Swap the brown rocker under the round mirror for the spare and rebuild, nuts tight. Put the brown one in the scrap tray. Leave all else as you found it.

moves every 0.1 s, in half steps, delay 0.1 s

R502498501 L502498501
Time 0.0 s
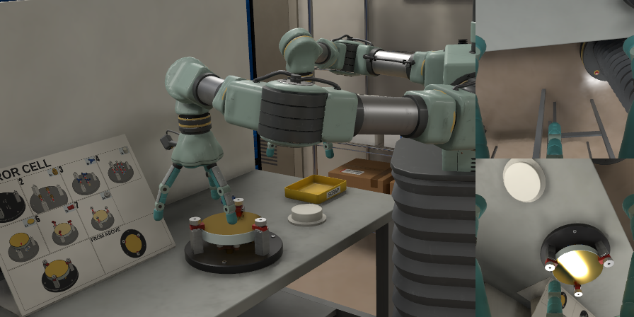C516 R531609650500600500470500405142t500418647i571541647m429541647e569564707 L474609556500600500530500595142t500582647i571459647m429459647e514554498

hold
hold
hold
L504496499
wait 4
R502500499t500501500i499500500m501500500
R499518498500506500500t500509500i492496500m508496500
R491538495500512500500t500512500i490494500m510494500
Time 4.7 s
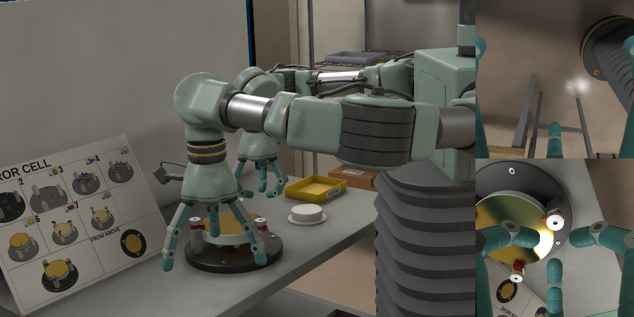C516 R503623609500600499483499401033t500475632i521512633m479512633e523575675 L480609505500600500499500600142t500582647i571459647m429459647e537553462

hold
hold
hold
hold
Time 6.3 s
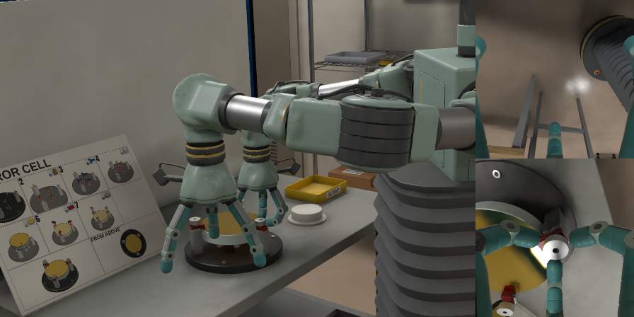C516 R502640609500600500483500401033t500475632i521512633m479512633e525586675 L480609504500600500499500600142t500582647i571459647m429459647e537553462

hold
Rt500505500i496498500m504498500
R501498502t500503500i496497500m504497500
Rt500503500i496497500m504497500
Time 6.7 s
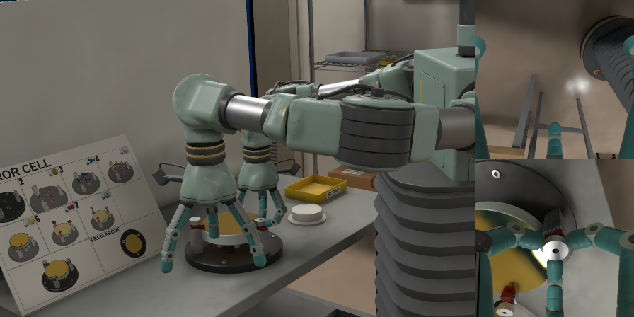C516 R502640609500600500483500401023t500481632i517510633m483510633e525586675 L480609504500600500499500600142t500582647i571459647m429459647e537553462

Ri500500499m500500499
Rt500500499i497498498m503499498
Rt500503497i491496494m508496494
Rt500507495i486493491m513492491
R502498501t500508495i486492490m513492491
Rt500507496i486493491
hold
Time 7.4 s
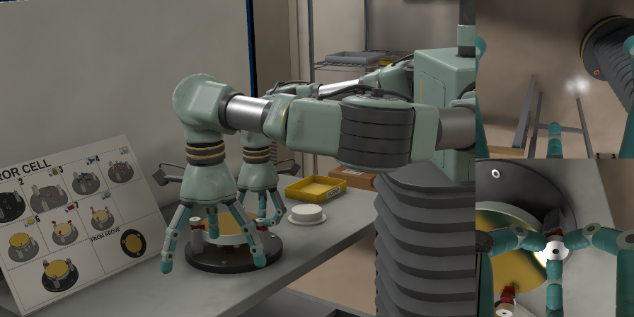C516 R502640609500600500483500401020t500482631i516509632m484509632e525586675 L480609504500600500499500600142t500582647i571459647m429459647e537553462

hold
R501498502500454500500
R501498502500410500500
R501498502500372500500t500505497i489494493m511495494
R501498502500360500500t500506497i488493492m513495493
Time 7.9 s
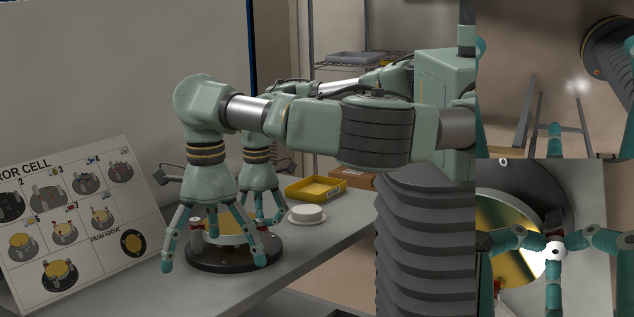C516 R502640609500600500520500402020t500482631i515510632m483508632e524583675 L480609504500600500499500600142t500582647i571459647m429459647e537553462

R501498502500354500500t500507496m514495492
R501498502500354500500i488492492
R501498502500354500500
R501498502500354500500
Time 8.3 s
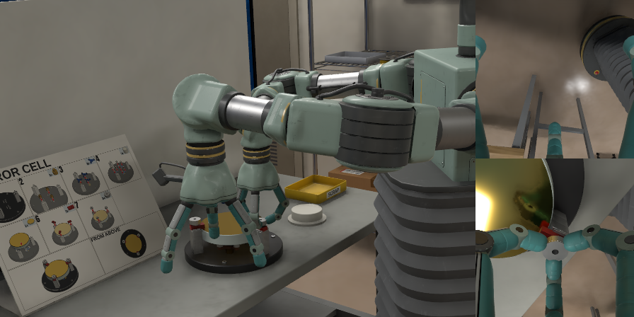C516 R502640609500600500585500447019t500483631i515510632m484508632e524576676 L480609504500600500499500600142t500582647i571459647m429459647e536553462

R503498503500354500500
R503496503500354500500
R503496503500354500500
R503496503498354499500
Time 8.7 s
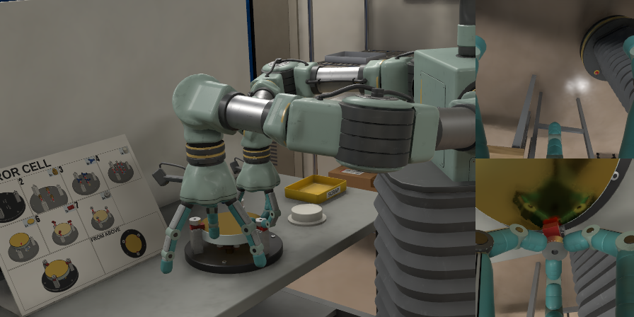C516 R502640609500600500597500526019t500482631i515510632m484508632e523570675 L480609504500600500499500600142t500582647i571459647m429459647e536553462

R503496503498354499500
R503496503500354500500
R503496503500354500500
R501496502500354500500i490491492m514496492
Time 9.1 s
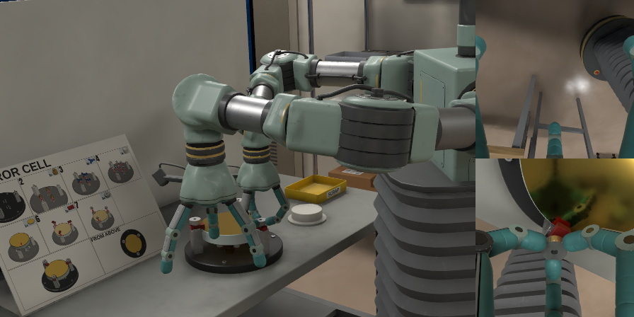C516 R502640609500600500547500588019t500482631i515509632m484508632e523564674 L480609504500600500499500600142t500582647i571459647m429459647e537553462

R501496502500354500500
R501496502499354502500
R503496505499354502500
R503496505500354500500
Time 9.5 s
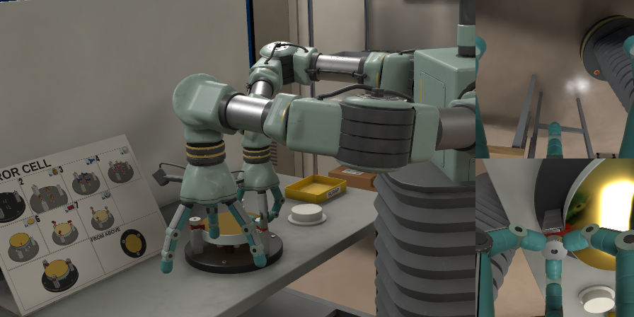C516 R502640609500600500468500595019t500482631i515508632m484508632e522559673 L480609504500600500499500600142t500582647i571459647m429459647e537553462

R503496505500354500500
R503498503500356500500
R503498503500356500500
R503498503500354500500
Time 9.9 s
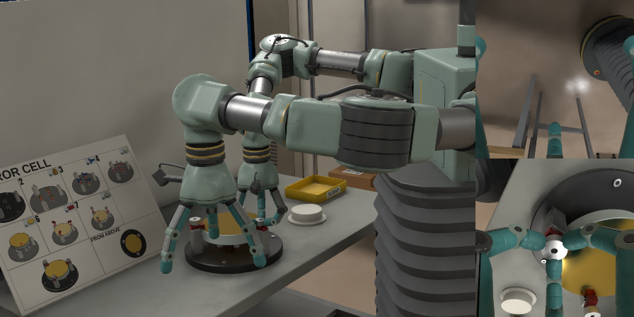C516 R502640609500600499409500542019t500482631i516508632m485508632e522554671 L480609504500600500499500600142t500582647i571459647m429459647e537553462

R504498501500354500500
R504498501499360502500t500506497i490495494m510497495
R503498503499386502500t500502499i496498498m503499498
R503498503500418500500t500499500i501500500m499500500
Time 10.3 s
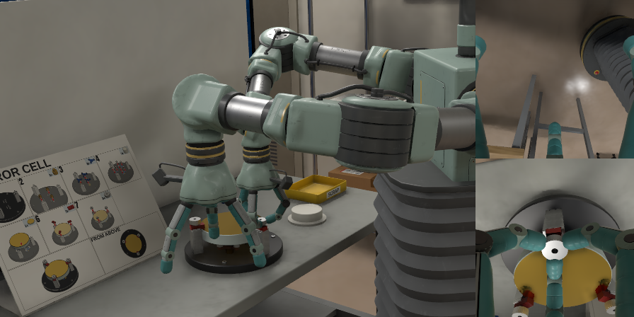C516 R502640609500600499406500466020t500482631i516508632m485509632e522551670 L480609504500600500499500600142t500582647i571459647m429459647e537553462

R503498503500454500500t500497500i502500500m498501500
Rt500496500i502501500m498501500
Rt500495500i503501500m497502500
Ri504503500m496503500
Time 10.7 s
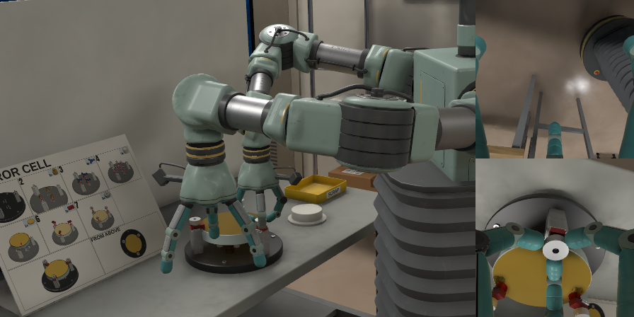C516 R502640609500600499415500448027t500478631i519510633m482510632e522550669 L480609504500600500499500600142t500582647i571459647m429459647e537553462

Rt500498501
Rt500499501i502502500
R502496501500526500500i500501500
R500496500500570500500
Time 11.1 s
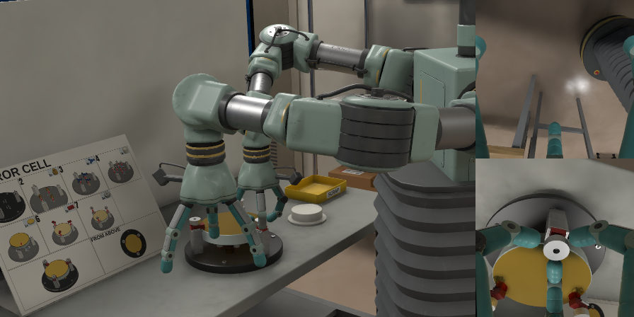C516 R502640609500600499414500450033t500475632i522512633m479512632e522550669 L480609504500600500499500600142t500582647i571459647m429459647e537553462

R500496500500612500500
R502498501500636500500
R502498501500646500500
R504498501500648500500
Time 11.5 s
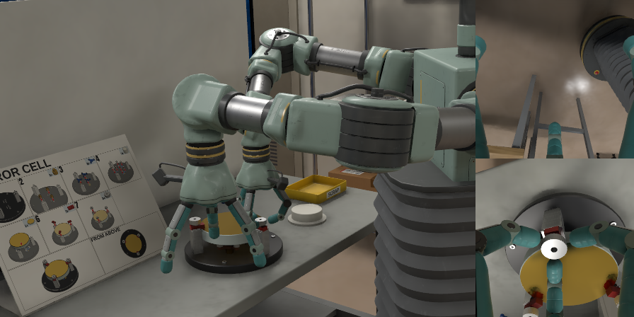C516 R502640609500600500401500515033t500475632i522513633m479512632e522553671 L480609504500600500499500600142t500582647i571459647m429459647e537553462

R502498501500650500500
R504498501500650500500
R504500501500650500500
R504500501500650500500
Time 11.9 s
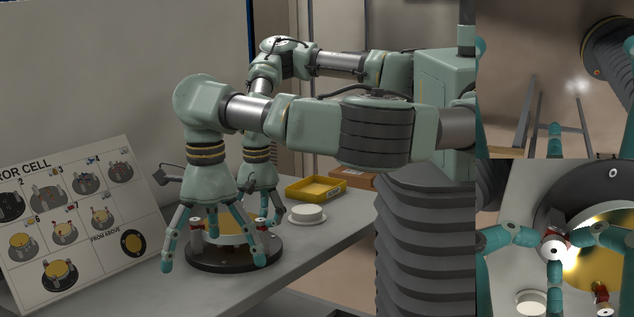C516 R502640609500600500445500583033t500475632i522513633m479512632e522558672 L480609504500600500499500600142t500582647i571459647m429459647e537553462

R502500501500650500500
R502498501500650500500
R504498501500648500500
R504498501500648500500
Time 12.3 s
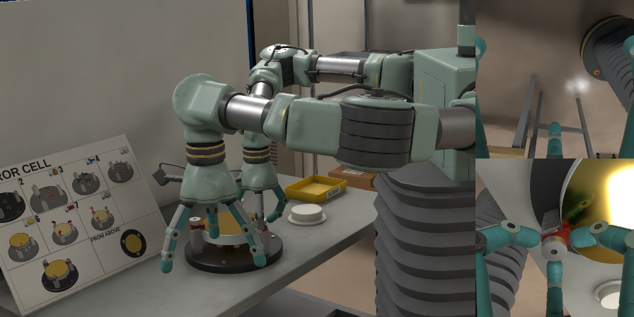C516 R502640609500600500525500597033t500475632i522513633m479512632e522563674 L480609504500600500499500600142t500582647i571459647m429459647e537553462

R506498502500648500500
R503498503500650500500
R503498503500650500500
R502498501500650500500e501532502
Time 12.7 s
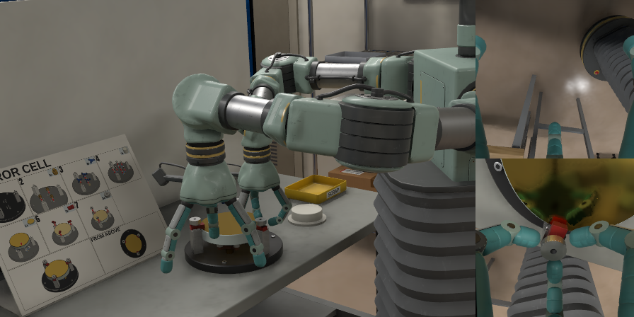C516 R502640609500600500589500546033t500475632i522513633m479512632e523569675 L480609504500600500499500600142t500582647i571459647m429459647e537553462

R502498501500650500500
R502498501500648500500
R502498501500648500500
R502498501500648500500
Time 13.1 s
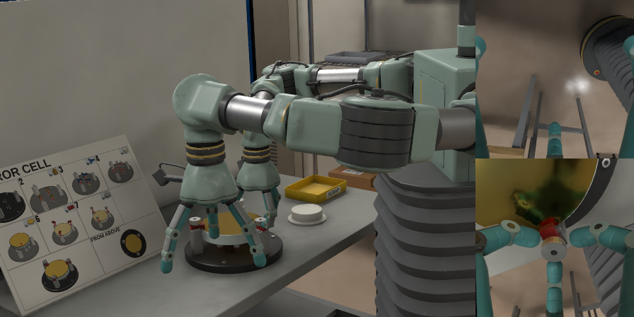C516 R502640609500600500594500465033t500475632i522513633m479512632e524574676 L480609504500600500499500600142t500582647i571459647m429459647e537554462

R502498501500650500500
R502498501500650500500
R502498501500650500500
R502498501500650500500
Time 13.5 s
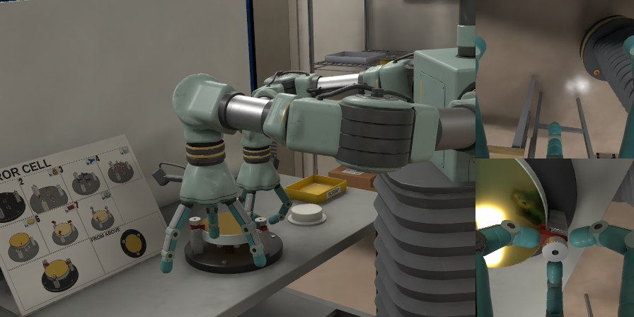C516 R502640609500600500537500407033t500475632i522513633m479512632e524581676 L480609504500600500499500600142t500582647i571459647m429459647e537554462

R502498501500632500500t500505500i496497500m504498500
R502498501500600500500
R502496501500562500500t500505500i496497500
Rt500503500i495498500m504498500
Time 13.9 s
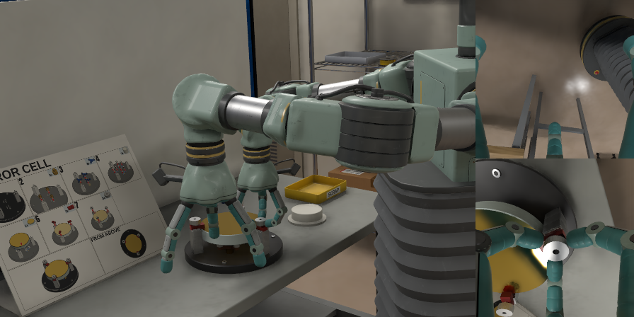C516 R502640609500600500475500403025t500480632i518510633m482510632e525586675 L480609504500600500499500600142t500582647i571459647m429459647e537554462

Rt500503500i498499500m504498500
R502498501t500503500i500501499m504498500
Rt500500499i496499498m502499499
Rt500502497i492496495m505497496
Rt500503497i491495495m506496495
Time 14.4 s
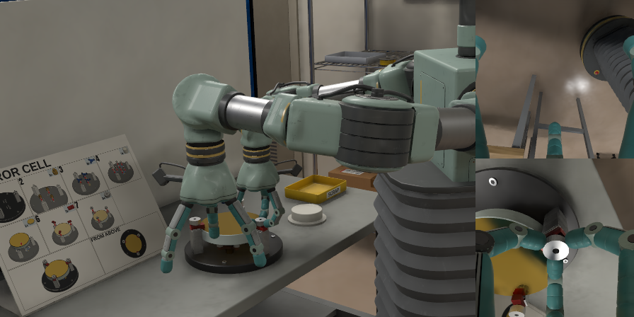C516 R502640609500600500471500404022t500481632i517510633m484509633e525587675 L480609504500600500499500600142t500582647i571459647m429459647e537554462

Ri493496496m505497496
R504496501500476500500
R503496503500432500500
R501496502500388500500
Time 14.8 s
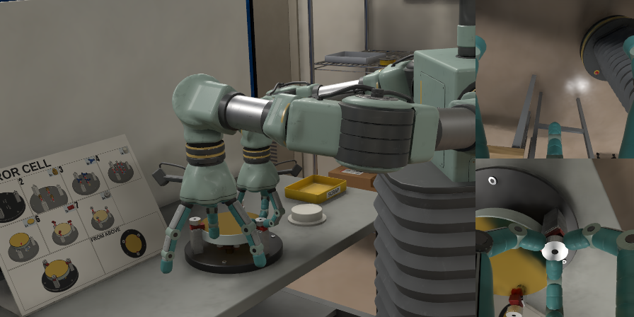C516 R502640609500600500482500402021t500481632i516509632m484509632e525586675 L480609504500600500499500600142t500582647i571459647m429459647e537554462

R501496502500362500500m506498497
R501496502500354500500i494496496
R501496502499352502500t500504498i493495496m507497496
R501496502499352502500i492494495m508496495
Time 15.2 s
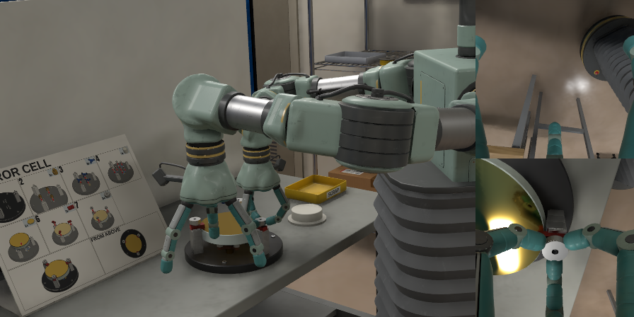C516 R502640609500600500565500424020t500482632i516509632m484509632e524579676 L480609504500600500499500600142t500582647i571459647m429459647e537554462

R501496502500352500500t500505498m509496495
R501496502500352500500
R501496502500350500500
R501498502500350500500t500504497
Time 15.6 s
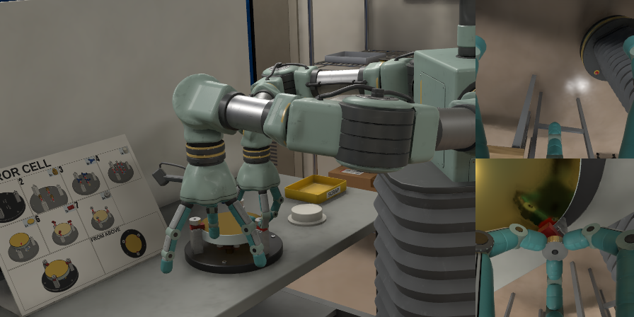C516 R502640609500600500599500486020t500482632i516509632m484509632e523572675 L480609504500600500499500600142t500582647i571459647m429459647e537554462

R503498503500350500500
R503498503500352500500
R503496503500352500500
R501496502500350500500
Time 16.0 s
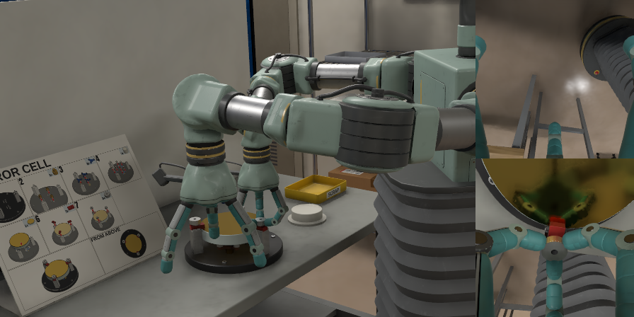C516 R502640609500600500577500564020t500482632i516508632m484509632e523566674 L480609504500600500499500600142t500582647i571459647m429459647e537554462

R501496502498350499500
R501498502498350499500
R503496503498352499500
R503496503499352502500
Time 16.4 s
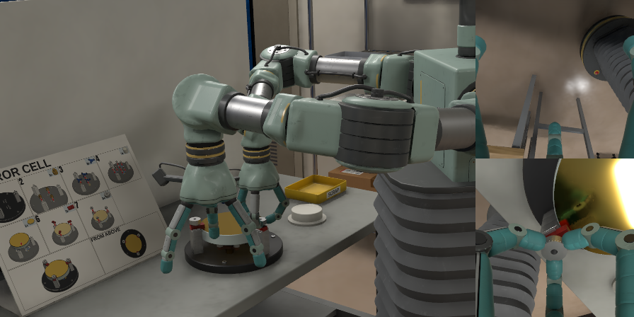C516 R502640609500600500503500600020t500481632i516508632m484508632e522561673 L480609504500600500499500600142t500582647i571459647m429459647e537554462

R501496502499350502500
R502496501499350502500
R502496501500350500500
R504496501500350500500
